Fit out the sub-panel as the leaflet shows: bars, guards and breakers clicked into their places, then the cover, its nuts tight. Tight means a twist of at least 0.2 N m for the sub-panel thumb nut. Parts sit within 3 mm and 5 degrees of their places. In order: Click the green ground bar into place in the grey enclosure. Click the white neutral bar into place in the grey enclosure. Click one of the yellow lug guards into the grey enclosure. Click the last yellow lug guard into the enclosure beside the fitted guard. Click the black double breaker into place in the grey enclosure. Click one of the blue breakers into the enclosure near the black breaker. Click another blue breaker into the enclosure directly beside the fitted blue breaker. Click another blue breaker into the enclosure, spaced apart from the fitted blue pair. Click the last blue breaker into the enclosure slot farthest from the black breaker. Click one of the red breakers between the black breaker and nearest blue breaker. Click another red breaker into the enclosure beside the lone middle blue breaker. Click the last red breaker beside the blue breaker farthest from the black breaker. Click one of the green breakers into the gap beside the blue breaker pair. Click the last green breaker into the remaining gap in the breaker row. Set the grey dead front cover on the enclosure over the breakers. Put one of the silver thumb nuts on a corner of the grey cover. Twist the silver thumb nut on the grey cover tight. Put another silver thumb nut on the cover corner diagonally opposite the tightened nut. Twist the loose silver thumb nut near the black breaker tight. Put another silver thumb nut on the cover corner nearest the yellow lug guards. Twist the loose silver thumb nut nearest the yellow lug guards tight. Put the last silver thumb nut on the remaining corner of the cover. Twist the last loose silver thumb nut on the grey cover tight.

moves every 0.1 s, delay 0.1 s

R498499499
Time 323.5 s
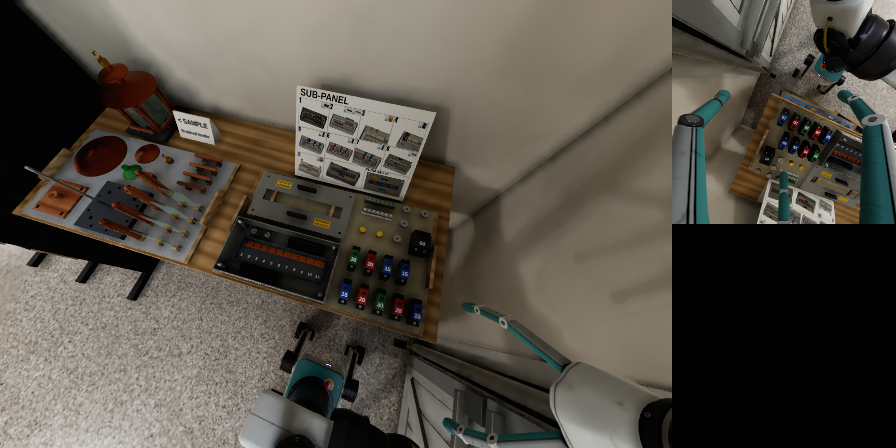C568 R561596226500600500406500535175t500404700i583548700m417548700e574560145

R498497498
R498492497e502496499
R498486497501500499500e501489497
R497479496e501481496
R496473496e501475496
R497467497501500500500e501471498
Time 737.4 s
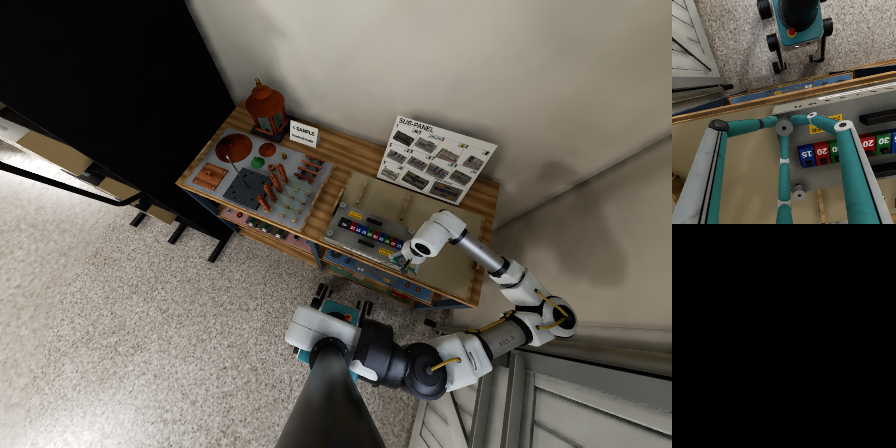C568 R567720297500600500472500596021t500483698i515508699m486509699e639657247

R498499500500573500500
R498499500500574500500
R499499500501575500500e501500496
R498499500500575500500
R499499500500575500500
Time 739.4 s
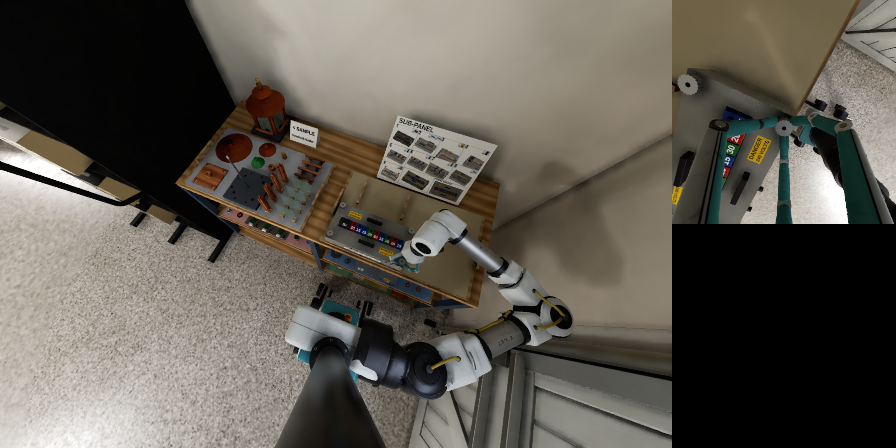C568 R567721297499600500438499422021t500483698i514509698m486509699e639659246

R498499499500575500500
R498499500500575500500
R498499500500575500500e501499497
R498499499500571500500
R499499499500552500500
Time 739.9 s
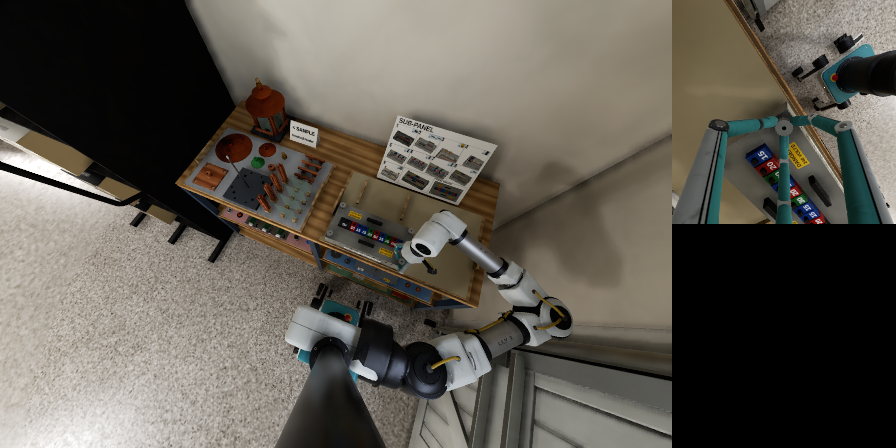C568 R567721297499600501401499513021t500483698i514509698m486509699e639660246

R499499500500530500500
hold
hold
hold
hold
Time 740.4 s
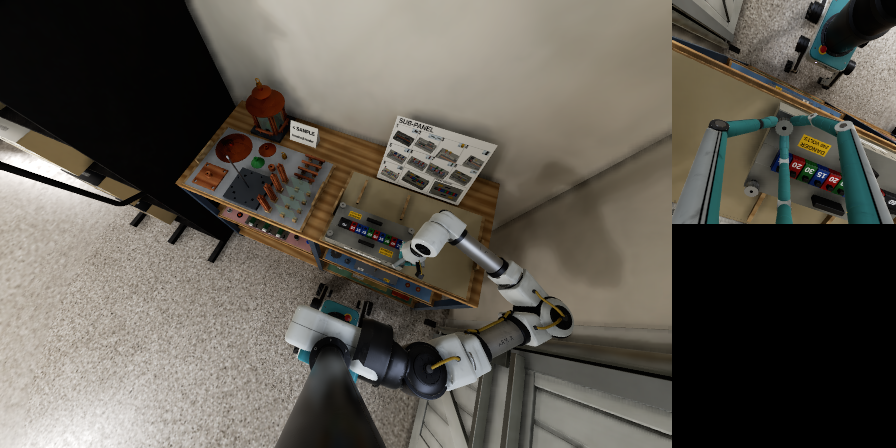C568 R567721297500600501412499547021t500483698i514509698m486509699e639660246

R498499500500499500500t500510497i485493495m515491494
R498499499500494500500t500503499i495497498m505497498
R498499499500474500500t500499500i500501500m499500500
R499499499500453500500t500499500i501501500m499501500
R499499500500437499500t500499500i501501500m499501500
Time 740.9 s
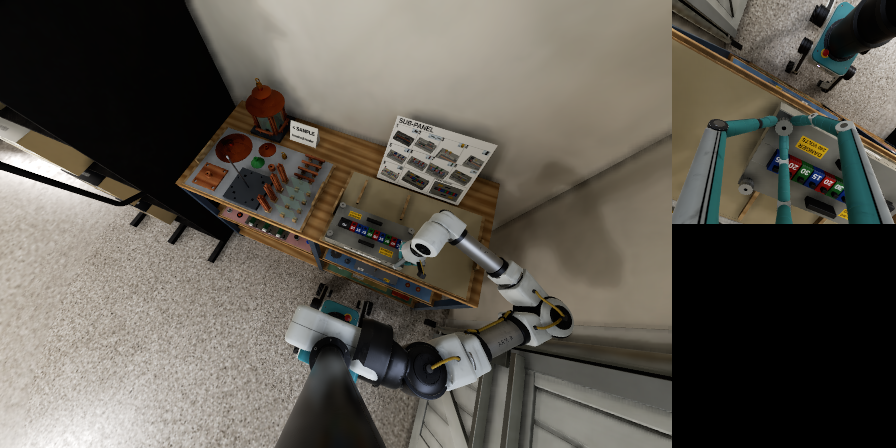C568 R567721297499600500403499526024t500481698i515510699m484509699e639660246

R499499500500429499500t500498500i502500500m499502500
R498499500500426500500t500496500i503501500m497502500e501497497
R498499499500425500500t500497500i503501500
R499499499500425500500i503501500m497502500
R499498499500424500500t500498500i502501500m497501500
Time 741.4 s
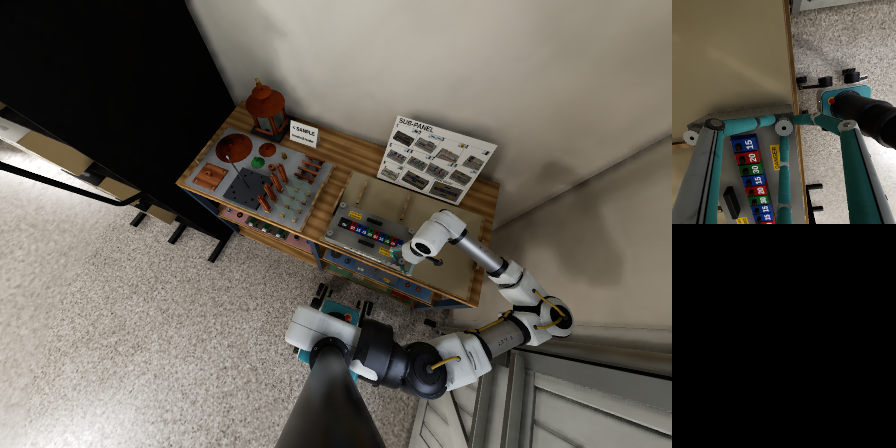C568 R567721297499600500426499433032t500478698i519512699m481512699e639659247

R499498500500424500500t500498501i502501500
R498499500500424500500t500498501e501497498
R498499500501425500500i501501501
R498499500501425500500t500499500
R499499499500424500500
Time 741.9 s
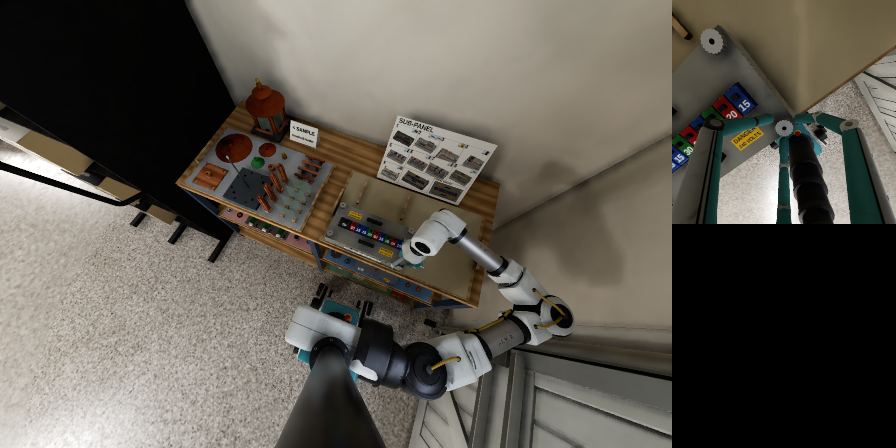C568 R567721297499600499510499401037t500475699i522513699m478512699e639659247

R499499499500424500500
R499499499500424500500e501497496
R498499499500425500500
R498499499500425500500
R498499500500425500500
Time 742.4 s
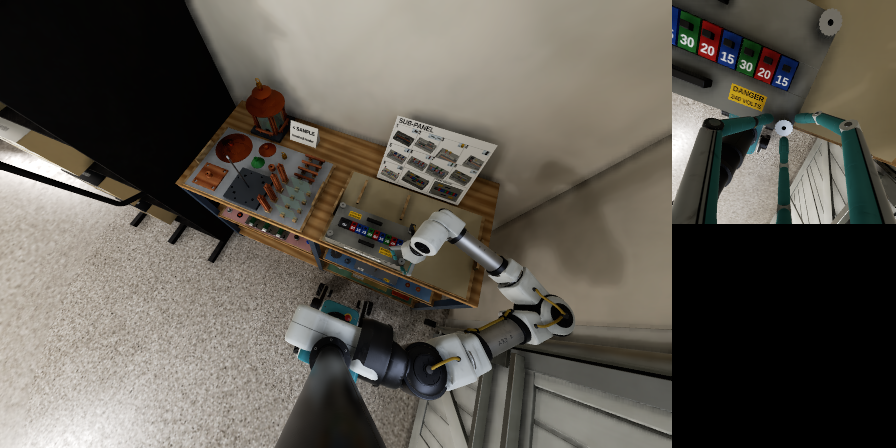C568 R567721297500600499595500468037t500475699i522513700m478512699e639658248

R499499500500424500500
R499499500500424500500
R499499499500424500500e502497495
R499499499500424500500
R499498499500425500500
